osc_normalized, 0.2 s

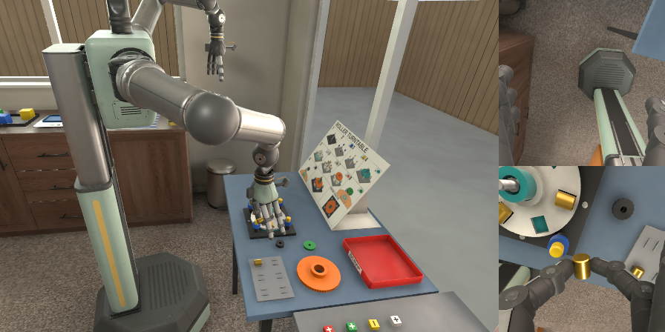R 397 -386 92, 0 -1 -100, 23 -97 1, 13, tips 0 -16 145, 23 86 142, 0 15 146, -23 85 142. L 421 268 415, 0 0 -100, 0 -100 0, 126, tips 0 76 145, 23 -74 147, 0 -74 147, -23 -74 147. Base. Camera 91 -1064 696, 31 82 -48, 94 -34 4

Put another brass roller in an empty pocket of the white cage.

[0.066, 0.226, -0.041, -0.002, 0.001, 0.123, 0.99, 0.000, 0.000, 0.000, 0.000, 0.000, 0.000, 0.000, 0.000, 0.000, 0.000, -0.026, 0.018, -0.001, 0.004, -0.001, 0.000, 0.000, 0.000, -1.00, 0.000, 0.000, 0.000, 0.000, 0.000, 0.000, 0.000, 0.000, 0.000, 0.000, 0.000, 0.000, 0.000, 0.000, 0.000]
